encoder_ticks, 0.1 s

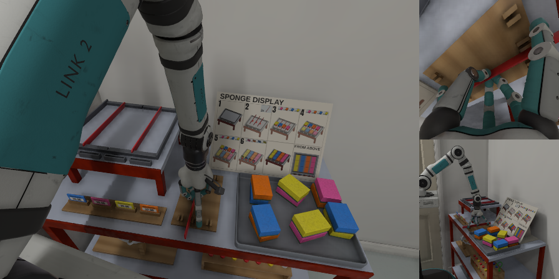R joints 3 44 119 1 17 -101, 491 -17 26, 0 0 -100, -14 99 0, 1, tips 0 -8 146, 98 -32 140, 7 7 147, -5 7 148, -98 -32 141. Torso joints 759. Base. Camera 99 -156 596, 76 20 -62, 29 -96 5
2077,2546,3403,2057,2240,897,1,0,-8,146,98,-32,140,7,7,147,-5,7,148,-98,-32,141,759,0,0,2048

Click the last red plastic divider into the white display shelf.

2075,2536,3407,2056,2247,899,0,0,6,137,91,-30,144,-3,-4,138,5,-6,137,-95,-31,142,759,0,0,2048
